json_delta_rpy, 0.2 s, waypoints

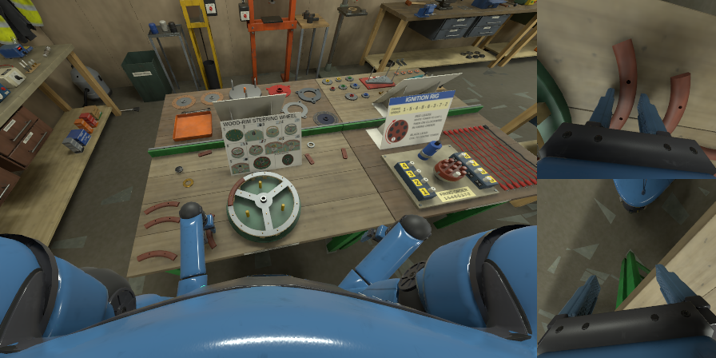R 269 -439 100, 0 0 -100, 56 83 0, 94. L 371 276 9, 0 0 -100, -20 98 0, 40. Base. Camera 101 -1 848, 55 -1 -83, -2 -100 0

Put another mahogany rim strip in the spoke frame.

{"right": {"position": {"x": 0.1, "y": 0.1, "z": 0.0}}, "left": {"position": {"x": 0.0, "y": 0.1, "z": -0.4}, "grip": 0.00}, "base": {"forward": 0.0, "left": -0.1, "turn_left": 0.0}}
